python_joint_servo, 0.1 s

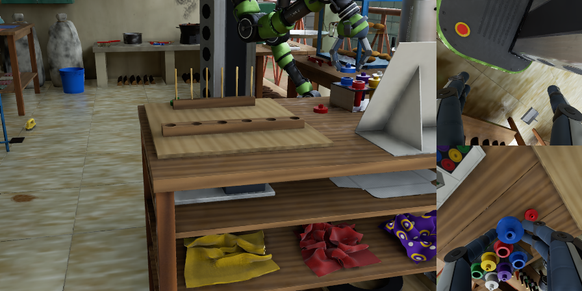R joints -4 31 88 18 -83 155, 686 -144 959, 0 0 -100, -85 -53 0, 37, tips 0 -27 145, 12 28 147, -12 26 147. L joints 21 -19 60 -1 -105 0, 37 205 525, -38 -14 -91, -86 -31 41, 126, tips 0 75 145, 12 -74 147, -12 -74 146. Torso joints 608. Base. Camera 1559 -1268 1179, -76 55 -33, 58 81 1
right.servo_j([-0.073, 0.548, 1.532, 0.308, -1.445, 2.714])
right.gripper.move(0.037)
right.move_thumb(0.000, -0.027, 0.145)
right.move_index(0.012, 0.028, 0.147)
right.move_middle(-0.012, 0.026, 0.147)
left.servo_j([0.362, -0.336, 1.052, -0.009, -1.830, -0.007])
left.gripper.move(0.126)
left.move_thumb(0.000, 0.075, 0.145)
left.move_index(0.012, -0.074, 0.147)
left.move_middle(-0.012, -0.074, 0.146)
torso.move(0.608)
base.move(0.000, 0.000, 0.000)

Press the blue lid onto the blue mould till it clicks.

right.servo_j([-0.072, 0.550, 1.526, 0.308, -1.442, 2.713])
right.gripper.move(0.023)
right.move_thumb(0.000, -0.015, 0.142)
right.move_index(0.012, 0.016, 0.144)
right.move_middle(-0.012, 0.016, 0.144)
left.servo_j([0.360, -0.334, 1.051, -0.008, -1.832, -0.007])
base.move(-0.033, 0.044, 0.001)
